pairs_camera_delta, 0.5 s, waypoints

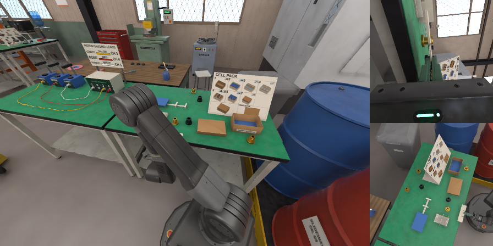R -93 86 737, 21 -67 72, 0 -73 -68, 2. Base. Camera 602, 0 -73 -68

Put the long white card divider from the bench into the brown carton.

position x=+39 y=-74 z=-57 rotation rx=-4.3 ry=+13.0 rz=+0.7 grip=-2
